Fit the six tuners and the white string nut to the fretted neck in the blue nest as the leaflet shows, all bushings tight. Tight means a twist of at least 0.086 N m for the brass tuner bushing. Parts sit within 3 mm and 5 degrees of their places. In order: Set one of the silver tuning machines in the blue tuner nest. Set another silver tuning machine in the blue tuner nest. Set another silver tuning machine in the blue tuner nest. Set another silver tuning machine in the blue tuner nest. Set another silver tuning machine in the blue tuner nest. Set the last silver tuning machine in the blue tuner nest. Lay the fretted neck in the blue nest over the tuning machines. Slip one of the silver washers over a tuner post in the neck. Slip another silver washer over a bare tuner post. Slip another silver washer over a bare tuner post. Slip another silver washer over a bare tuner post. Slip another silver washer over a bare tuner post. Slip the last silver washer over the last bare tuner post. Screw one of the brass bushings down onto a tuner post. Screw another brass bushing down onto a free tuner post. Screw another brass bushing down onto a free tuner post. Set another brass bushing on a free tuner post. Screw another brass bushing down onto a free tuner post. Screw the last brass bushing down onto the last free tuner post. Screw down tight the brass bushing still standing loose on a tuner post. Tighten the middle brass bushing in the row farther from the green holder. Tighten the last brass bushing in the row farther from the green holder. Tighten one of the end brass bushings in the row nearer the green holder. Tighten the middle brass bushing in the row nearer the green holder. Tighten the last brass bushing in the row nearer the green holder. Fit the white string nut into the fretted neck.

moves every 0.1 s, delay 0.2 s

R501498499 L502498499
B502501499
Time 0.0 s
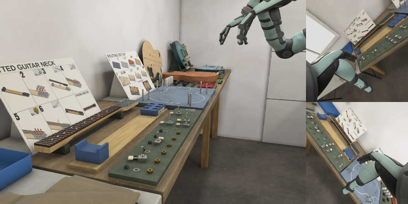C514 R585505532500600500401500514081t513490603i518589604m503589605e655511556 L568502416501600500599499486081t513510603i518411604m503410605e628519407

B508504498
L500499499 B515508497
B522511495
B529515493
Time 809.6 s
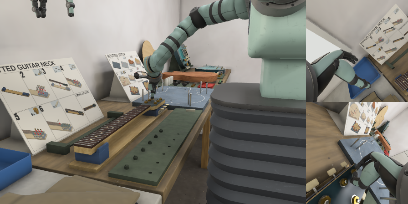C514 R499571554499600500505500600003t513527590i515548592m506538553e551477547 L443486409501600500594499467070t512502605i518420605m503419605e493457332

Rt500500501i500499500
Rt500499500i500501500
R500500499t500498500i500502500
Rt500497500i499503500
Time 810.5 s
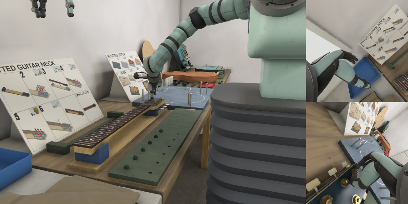C514 R499572554499600500505500600007t513525590i515551592m506538553e551477547 L443486408501600500594499467070t512502605i518420605m503419605e493457332

R501498500m500499507
Rm500500505
R501498500500498500500m500500504
R501499500500491500500
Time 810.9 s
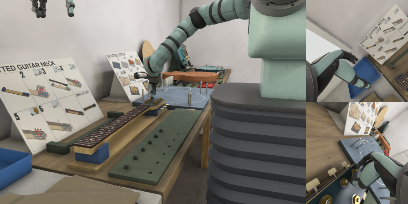C514 R499571554499600500505500600006t514526591i515552592m506536560e551477547 L443486408501600500594499467070t512502605i518420605m503419605e493457332

R501499500500482500500
R501498501500471500500
R501498501500464501500
R501499500500461501500e521493512
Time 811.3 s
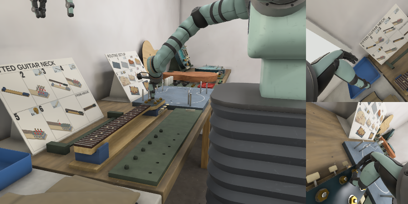C514 R498571554500600500478499597005t514526591i515552592m506536562e555476550 L443486408501600500594499467070t512502605i518420605m503419605e493457332

R501499500500460500500e519492510
R500499501499461500500e519493509
R500499501499461500500e517493508
R501499501500460501500e513494506
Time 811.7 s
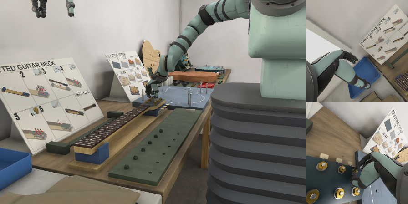C514 R498571554500600500426500568006t515526591i515552592m506536562e564473555 L443486408501600500594499467070t512502605i518420605m503419605e493457332

R500499500499460501500
R499498500499460500500t500501500
R500498500500461500500
R500498500500461501500t499502499
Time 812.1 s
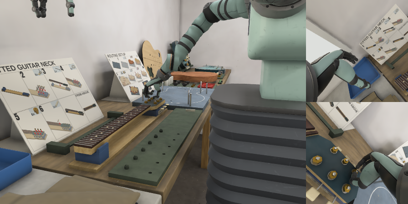C514 R497572553500600500401500513006t515525591i515552592m506536562e568470556 L443486409501600500594499467070t512502605i518420605m503419605e493457332

R500498500499462500500t499502499
R500498500499468500500
R499498500500476500500t499502499
R500498500500487500500
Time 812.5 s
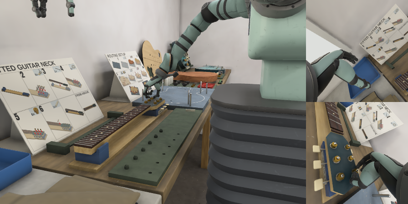C514 R497571553499600499409499459005t514526590i515552592m506536562e565471555 L443486409501600500594499467070t512502605i518420605m503419605e493457332

hold
hold
R500499499500500500500t500500501i500497499
R500499499t501499501i501494500
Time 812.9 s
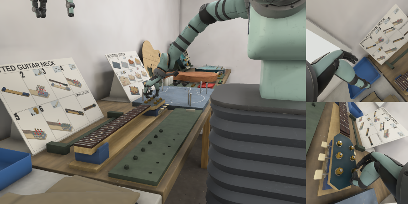C514 R497571553499600499414499448005t514527590i515552592m506536562e563472554 L443486409501600500594499467070t512502605i518420605m503419605e493457332

hold
Ri501495500
Rt500503499i500498498
Rt500505498i500497497m500500499
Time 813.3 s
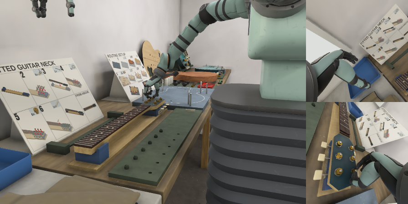C514 R497571553500600499414499448004t515526591i516547592m506536562e563472554 L443486409501600500594499467070t512502605i518420605m503419605e493457332

Rt500506498i500497498m500500498
Rt501506498i501496498
Ri501495498m500500498
Rt501507498i501494497
hold
Rt501508497i501493497m500500498
R501499499500504500500
R501499499500508500500t501509496i501492495
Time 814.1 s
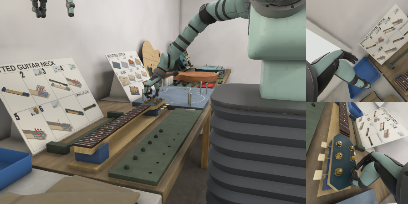C514 R497571553500600499414499448003t514527591i515548592m506536559e563472554 L443486409501600500594499467070t512502605i518420605m503419605e493457332

R501500500500511500500
R501500500500513500500t502510496i502491495m500501499
R501499500500514500500
R501499500500514500500t503511495i502490494m500501498
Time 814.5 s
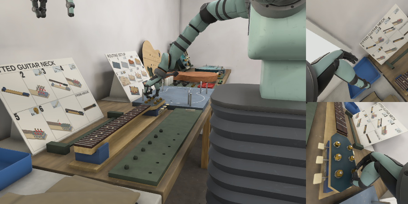C514 R497571553500600499408499460003t513527590i515548592m506536558e565471555 L443486408501600500594499467070t512502605i518420605m503419605e493457332

R501500500500514500500
R501499500500514500500t503513494i502488493
R501499500500514500500
R501499500500514500500
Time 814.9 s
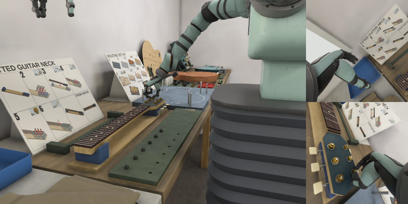C514 R497571553500600500402500480003t513527590i515548592m506537556e566470556 L443486409501600500594499467070t512502605i518420605m503419605e493457332

R501499500500514500500t504514493i503487492m500500499
R501500500500514500500
R501500500500515500500t504516492i503486491m500500498
R502500500500514500500
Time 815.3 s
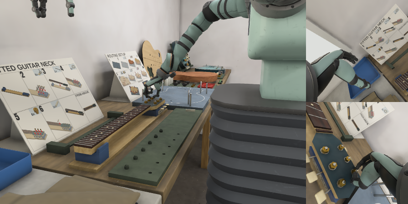C514 R497571553500600499400500502003t513527591i515548592m506537555e568470556 L443486409501600500594499467070t512502605i518420605m503419605e493457332

R502500500500512500500t504517491i503485490
R501500500500509500500e498501499
R501500499500505500500e498500499
Re498501499
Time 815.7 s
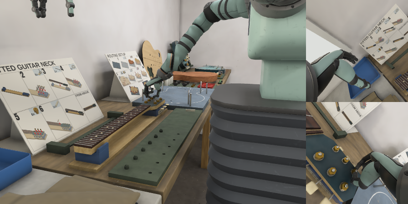C514 R497571554500600500402500521003t513527591i516548592m506537554e568470556 L443486408501600500594499467070t512502605i518420605m503419605e493457332

hold
hold
R501500499500504500500
R502500500500508500500
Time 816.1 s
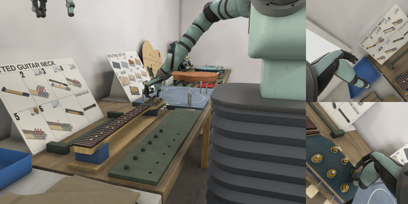C514 R497571554500600500403500524003t512527591i516548592m506537553e568470556 L443486409501600500594499467070t512502605i518420605m503419605e493457332

R502500500500509500500
R501500500500509500500
R501500500500509500500
R502500500500509501500t506517491m500500499
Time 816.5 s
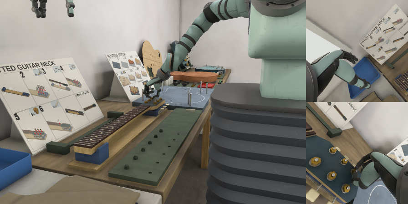C514 R497571554500600500406500534003t512527591i516548592m506537553e568471556 L443486408501600500594499467070t512502605i518420605m503419605e493457332

hold
R501500500500502500500
hold
hold
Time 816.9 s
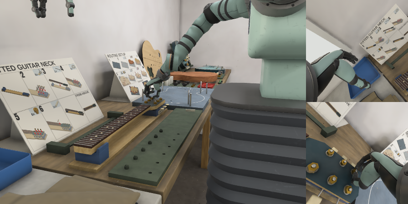C514 R498571554499600500410499543003t512527591i516548593m506537553e568472556 L443486408501600500594499467070t512502605i518420605m503419605e493457332

R501500500500504500500
R501500500500507500500
R501500500500507500500
R501500500500508500500e494501498
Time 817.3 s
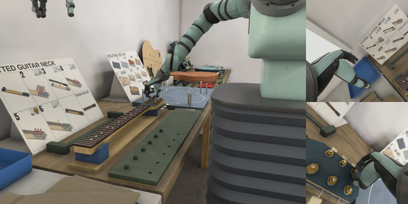C514 R498571554499600500412499547003t512527591i516548592m506537553e568472556 L443486408501600500594499467070t512502605i518420605m503419605e493457332

R501500499500508500500e494501498
R501500499500507500500e496502498
R501500500500505500500t508517491e496502498
hold
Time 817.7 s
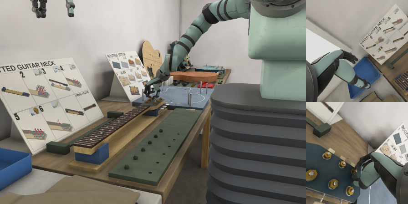C514 R498571554499600500417499556003t512527591i516548593m506537553e566472556 L443487408501600500594499467070t512502605i518420605m503419605e493457332

hold
hold
Rt506513493i501488492
Rt502505498i500496498
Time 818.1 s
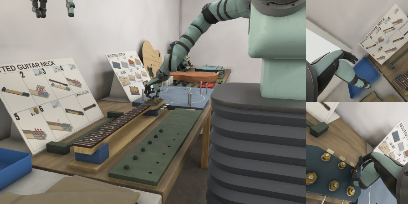C514 R498571554499600500419499558003t512527591i516548593m506537553e566472555 L443486408501600500594499467070t512502605i518420605m503419605e493457332

Rt500499500i500501500
Ri499502500
R501500499t500497500i500503500
Rt500497500
Rt500497500
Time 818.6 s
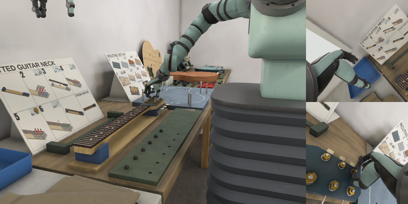C514 R498571554499600500419499559004t512526591i517549592m506537553e566473555 L443486408501600500594499467070t512502605i518420605m503419605e493457332

Rt501500500i499503500m500499503
Rt502502500i499502499m500499506
Ri498501499m499499507
hold
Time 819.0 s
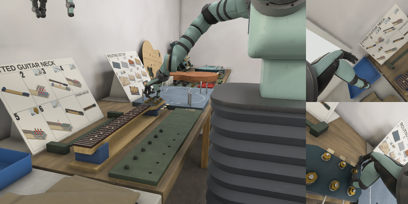C514 R498572554499600500419499559008t513524591i516553592m506536555e566473555 L443486409501600500594499467070t512502605i518420605m503419605e493457332

Rt501501500m500500504
Rm500500502
Rt501501500
R501497500500498500500
R500495500500495500500t501502500
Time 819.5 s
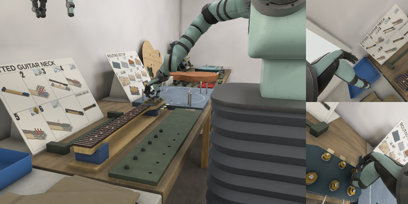C514 R498572554499600500419499559006t514525591i515553591m505536561e566473555 L443486409501600500594499467070t512502605i518420605m503419605e493457332

R500493500500491500500
R501492499500487500500
R501492498500485500500t500500499m500501501
R501493498500484500500
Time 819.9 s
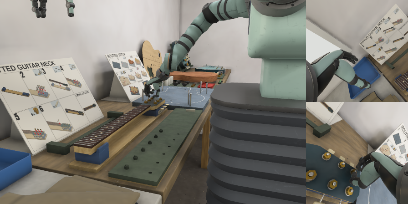C514 R497570554499600500413499550005t515527591i515553591m505536561e568470556 L443486409501600500594499467070t512502605i518420605m503419605e493457332

R500495497500483500500t500499500
R500497496500483500500
R500498496499483500500
R499499496499483500500
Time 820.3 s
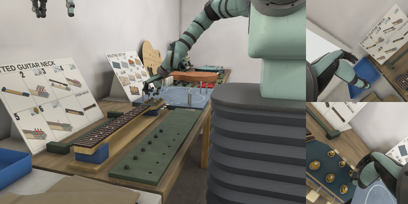C514 R497568553500600500403500526006t515526590i515553591m505537562e569468557 L443486409501600500594499467070t512502605i518420605m503419605e493457332

R500499496500483500500
R500498496500483500500
R499498496500482500500
R499499496500483500500
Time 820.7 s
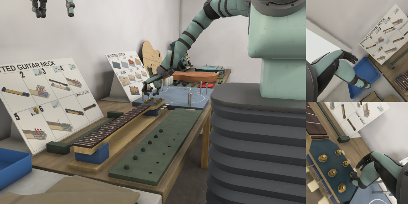C514 R497568551500600500400500500006t515526591i515553591m505537562e567467556 L443486409501600500594499467070t512502605i518420605m503419605e493457332

R499499496500483500500
R499498496500483500500
R500498496500483500500
R500498496500483500500
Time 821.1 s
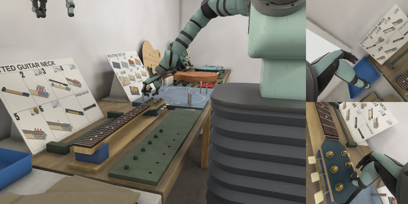C514 R496568549500600500404500473006t515526591i515553591m505537562e564466554 L443486409501600500594499467070t512502605i518420605m503419605e493457332

R499499495500483500500e494506497
R499498495500483500500e494506497
R500498496500483500500
R499499496500482500500
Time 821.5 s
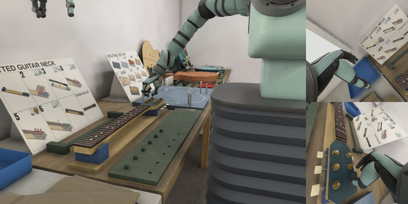C514 R495568547500600500414500448006t515526591i515553591m505537562e561468553 L443486409501600500594499467070t512502605i518420605m503419605e493456332

R499499496500483500500
R499499496500483500500
R500498496500483500500
R500498495500483500500
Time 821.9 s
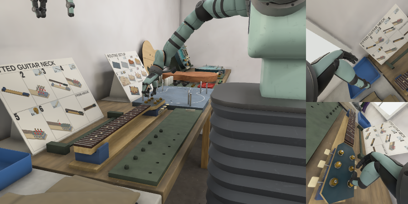C514 R495568546500600500432500427006t515526591i515553591m505537562e557470551 L443486409501600500594499467070t512502605i518420605m503419605e493457332

R499498496500483500500t500501500i500499500
R499498496500483500500
R500499496500483500500
R500500496500484500500
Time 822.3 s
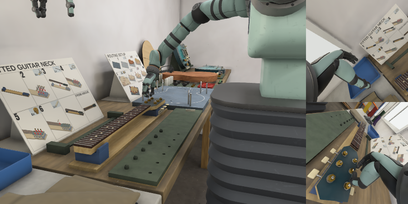C514 R494568544500600500454500411005t515527591i515552592m505537562e552473548 L443486409501600500594499467070t512502605i518420605m503419605e493457332

R500501497500487500500
R500503498500490500500
R501504498500494500500
R501504499500497500500
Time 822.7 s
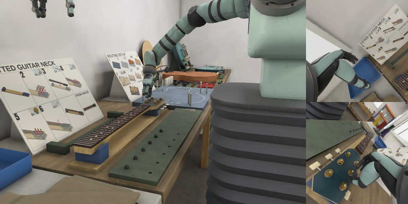C514 R494568543500600499475499403005t515527591i515552592m505537562e548477545 L443486409501600500594499467070t512502605i518420605m503419605e493457332

R501503499500498500500
R501502499
R501502499
hold
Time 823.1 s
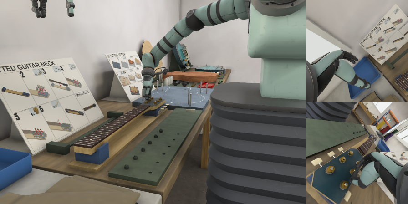C514 R494571543500600499480499402004t515527590i515552592m505537562e547480544 L443486409501600500594499467070t512502605i518420605m503419605e493457332

Rt500499501
hold
Rt500499502
hold
Rt499500502i500497500
Rt500503501i501495500
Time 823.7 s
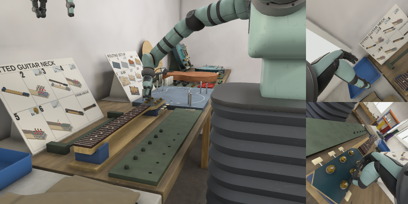C514 R494571543500600499480499402004t515528589i515552592m505537562e547480543 L443486408501600500594499467070t512502605i518420605m503419605e493457332

hold
Rt500503501i501495500
Ri499500500
Rt500498501i500499500
Rt500501499i500496497m500500499
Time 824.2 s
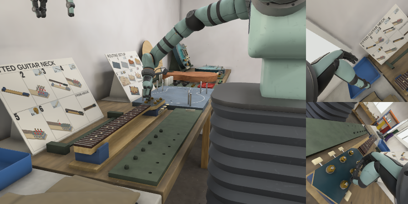C514 R494571543500600499480499402000t515529589i515548592m505537562e547480543 L443486408501600500594499467070t512502605i518420605m503419605e493457332

Ri501496498m500500498
Rt501503500i501496498
Ri501495498m500500498
Rt501504500m500500498
Rt500505499i501494497
hold
R501501500500501500500t500506498i501493496m500500499
R501501500500505500500
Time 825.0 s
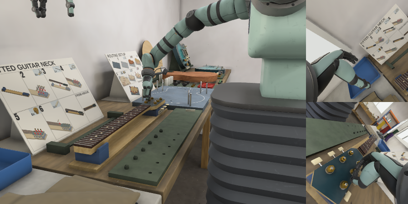C514 R494571542500600499480499402000t515529589i516547592m505537559e547480543 L443486408501600500594499467070t512502605i518420605m503419605e493457332

R502501500500509500500t501507498i502492496m500500498
R502501500500513500500
R501501500500516500500t501508497i502491495
R502501500500517500500
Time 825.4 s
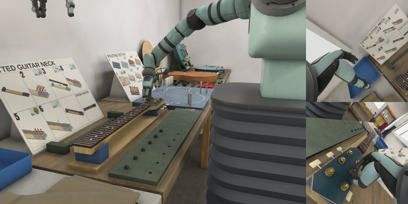C514 R494571543500600499468499405000t515529589i517547592m505537557e549478545 L443486408501600500594499467070t512502605i518420605m503419605e493457332

R502501500500518500500t501510496i499490494m500500499
R502501500500518500500i498490494
R502501500500517500500t502511495m500500498
R501501500500517500500i501488493
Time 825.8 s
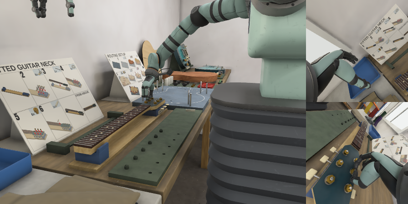C514 R494571543500600500444500417000t514530589i518546592m505537556e554475549 L443486408501600500594499467070t512502605i518420605m503419605e493457332

R501501500500518500500t503512494i503487492
R501501500500518500500
R502501500499517500500t503513494i503487491m500501499
R502501500500517500500
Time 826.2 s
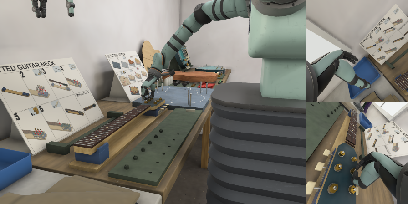C514 R493571543500600500424500435000t513530589i516546592m505537555e558472551 L443486409501600500594499467070t512502605i518420605m503419605e493457332

R502501499500518500500t503514493i503486491
R502501499500518500500
R502501499500518500500
R502501499500518500500
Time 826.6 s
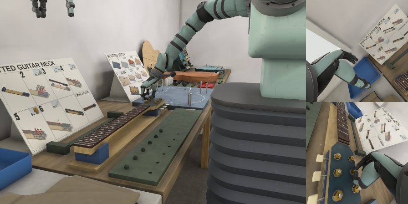C514 R493571544500600499410500457000t513530589i516546592m505538554e560470553 L443486409501600500594499467070t512502605i518420605m503419605e493457332

R502501499500517500500
R502501499500514500500
R502501498500511500500
R501501498500507500500
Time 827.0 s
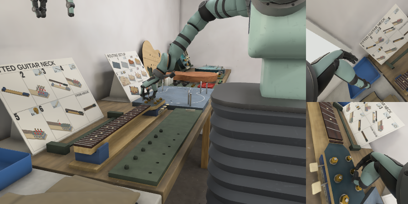C514 R494571544500600500402499480000t512530589i516545592m505538554e562469554 L443486409501600500594499467070t512502605i518420605m503419605e493457332

hold
hold
Rt504511495i502489493m500500499
Rt501504499i501496498
Rt500499500i500501500m500500501
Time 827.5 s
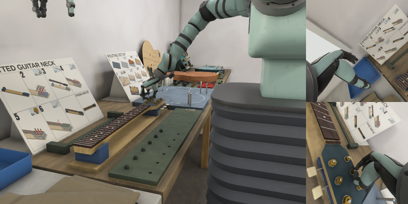C514 R494571544499600500401499486000t512530589i516545592m505538554e563469554 L443486409501600500594499467070t512502605i518420605m503419605e493457332

Rt500498500m500500501
Rt500497500i499502500
Ri499503500
Rt500494502i499505500
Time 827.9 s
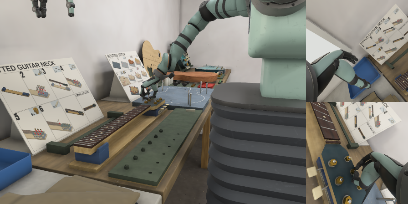C514 R493571544500600500401499486000t511529589i516546591m505538554e563470554 L443486409501600500594499467070t512502605i518420605m503419605e493457332

Rt501494502
Rt501494502
Rt501495502
hold
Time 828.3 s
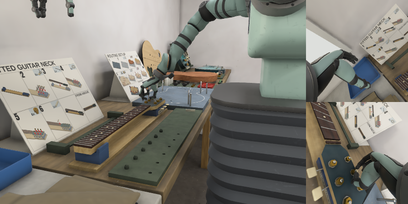C514 R493571544500600500401500486006t511525588i515551592m505538554e563470554 L443486408501600500594499467070t512502605i518420605m503419605e493457332

Rt501496502
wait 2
Rt503500502i500502500m500499508
R503499500500501500500t503498502i500501500m500500506
R503498500500503500500t502498502i500501500m500500505
R503497499500504500500t502499501i500501500m500500503
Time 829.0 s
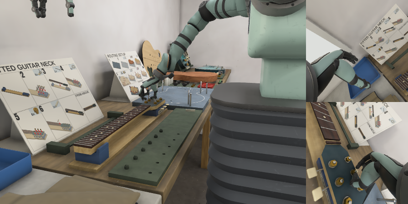C514 R493571544500600500401500486008t513524589i515552592m505537558e563469554 L443486408501600500594499467070t512502605i518420605m503419605e493457332

R502497500500504501500t500501500i499502500m500500502
R502498500500504501500t500502500
R502500499i500501500m500500501
R501501499
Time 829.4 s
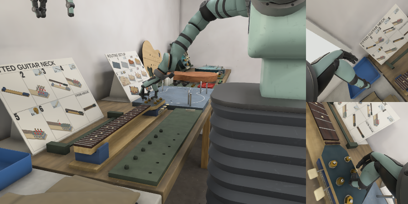C514 R494571544499600500400499491009t515523590i515554592m505537562e564470555 L443486409501600500594499467070t512502605i518420605m503419605e493457332

hold
R501500499
hold
hold
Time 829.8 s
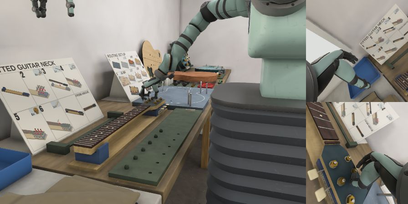C514 R494572544499600500400499493009t514524591i515554592m505537562e564470555 L443486409501600500594499467070t512502605i518420605m503419605e493457332

hold
Rt500505500i500495500
hold
Ri500495500
Rt500497500i501495500
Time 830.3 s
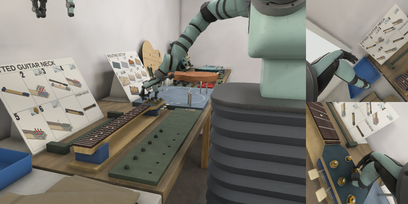C514 R494572544499600500400499493005t514527591i515551592m505537562e564470555 L443486409501600500594499467070t512502605i518420605m503419605e493457332

Rt500500499i500497499
Rt501506496i502492495m500500498
Rt502513493i503488491m500500497
Rt502514493i503487492
Rt502515492i503486491m500500497
